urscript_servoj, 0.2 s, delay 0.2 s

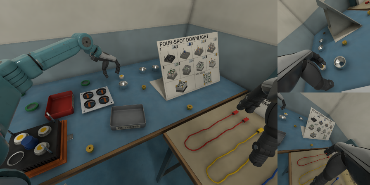R joints 119 28 -62 133 86 -115 99, 399 -93 250, 0 0 -100, 100 0 0, 96, tips 15 -12 123, 21 106 124, 4 106 125. L joints 92 65 -70 75 90 -61 -11, 631 435 88, -1 -1 -100, -95 32 1, 54, tips 15 -12 124, 22 -81 126, 4 -81 126. Torso joints 181. Base. Camera 200 39 440, 67 35 -66, 46 -89 0
servoj([2.0743, 0.4967, -1.0895, 2.3252, 1.5005, -2.0097, 1.7286]) # right
rq_move(0) # right
set_thumb([0.015, -0.012, 0.123]) # right
set_index([0.021, 0.106, 0.124]) # right
set_middle([0.004, 0.106, 0.125]) # right
servoj([1.6016, 1.1258, -1.2192, 1.3103, 1.5657, -1.0639, -0.1849]) # left
rq_move(111) # left
set_thumb([0.015, -0.012, 0.124]) # left
set_index([0.022, -0.081, 0.126]) # left
set_middle([0.004, -0.081, 0.126]) # left
set_torso([0.181])
set_base([0.000, 0.000, 0.0000])

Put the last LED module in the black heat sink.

servoj([1.6198, 0.9014, -1.2628, 1.0304, 1.3299, -0.9900, 0.0890]) # left
rq_move(112) # left
set_thumb([0.016, -0.012, 0.125]) # left
